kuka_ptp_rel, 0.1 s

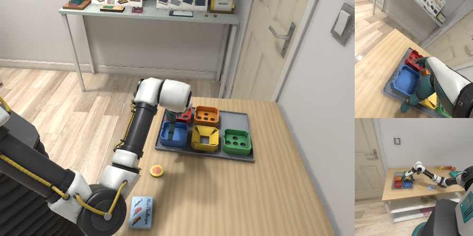R joints 17 38 114 50 -84 -8, 490 -325 81, 0 0 -100, 89 45 0, 96, tips 15 -24 116, 21 114 119, 4 115 121, -13 116 116, -28 112 96. Torso joints 287. Base. Camera -10 -652 632, 64 40 -66, 56 -83 4

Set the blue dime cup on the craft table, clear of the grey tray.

SET_thumb({thumb_x 0.1, thumb_y 1.0, thumb_z 0.2})
SET_index({index_x 0.0, index_y -2.8, index_z 1.5})
SET_middle({middle_x 0.0, middle_y -3.5, middle_z 1.6})
SET_ring({ring_x 0.0, ring_y -2.4, ring_z 2.3})
SET_little({little_x 0.0, little_y -4.0, little_z 3.6})
